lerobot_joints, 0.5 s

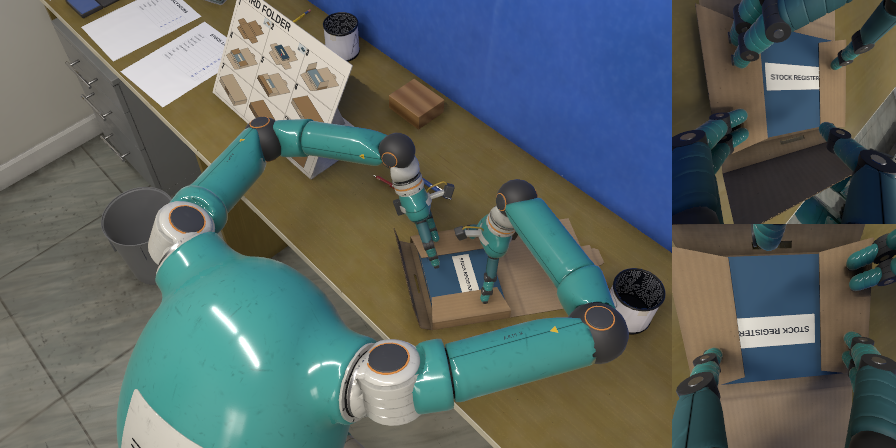R joints 109 71 -75 105 104 -78 11, 500 -159 45, -10 20 -98, 70 71 8, 126, tips 0 -78 144, 12 73 147, -12 74 146. L joints 101 42 -57 101 -87 76 -59, 465 -70 67, -12 -48 -87, -70 -58 42, 79, tips 0 48 146, 12 -48 147, -12 -48 146. Torso joints 330. Base. Camera -272 -508 1302, 43 42 -80, 62 -78 -7
{"right_j1.pos": 108.7, "right_j2.pos": 70.7, "right_j3.pos": -74.8, "right_j4.pos": 104.5, "right_j5.pos": 103.9, "right_j6.pos": -78.0, "right_j7.pos": 11.0, "right_grip.pos": 100, "right_thumb_x.pos": 0.0, "right_thumb_y.pos": -78.5, "right_thumb_z.pos": 144.4, "right_index_x.pos": 11.5, "right_index_y.pos": 73.5, "right_index_z.pos": 147.1, "right_middle_x.pos": -11.5, "right_middle_y.pos": 73.9, "right_middle_z.pos": 146.3, "left_j1.pos": 101.2, "left_j2.pos": 41.9, "left_j3.pos": -57.2, "left_j4.pos": 100.5, "left_j5.pos": -86.8, "left_j6.pos": 75.6, "left_j7.pos": -59.2, "left_grip.pos": 63, "left_thumb_x.pos": 0.0, "left_thumb_y.pos": 48.2, "left_thumb_z.pos": 145.7, "left_index_x.pos": 11.5, "left_index_y.pos": -48.0, "left_index_z.pos": 146.9, "left_middle_x.pos": -11.5, "left_middle_y.pos": -47.8, "left_middle_z.pos": 146.4, "t1.pos": 330.0, "forward.pos": 0.0, "left.pos": 0.0, "turn_left.pos": 0.0}

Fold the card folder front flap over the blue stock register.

{"right_j1.pos": 107.6, "right_j2.pos": 71.2, "right_j3.pos": -74.6, "right_j4.pos": 105.2, "right_j5.pos": 102.9, "right_j6.pos": -75.4, "right_j7.pos": 10.5, "right_grip.pos": 94, "right_thumb_x.pos": 0.0, "right_thumb_y.pos": -58.4, "right_thumb_z.pos": 150.8, "right_index_x.pos": 11.5, "right_index_y.pos": 74.0, "right_index_z.pos": 146.3, "right_middle_x.pos": -11.5, "right_middle_y.pos": 74.0, "right_middle_z.pos": 146.2, "left_j1.pos": 101.2, "left_j2.pos": 41.8, "left_j3.pos": -57.2, "left_j4.pos": 100.3, "left_j5.pos": -86.7, "left_j6.pos": 75.6, "left_j7.pos": -59.4, "left_grip.pos": 63, "left_thumb_x.pos": 0.0, "left_thumb_y.pos": 47.6, "left_thumb_z.pos": 145.7, "left_index_x.pos": 11.5, "left_index_y.pos": -48.5, "left_index_z.pos": 147.2, "left_middle_x.pos": -11.5, "left_middle_y.pos": -48.3, "left_middle_z.pos": 146.8, "t1.pos": 329.7, "forward.pos": 0.1, "left.pos": 0.1, "turn_left.pos": 0.0}
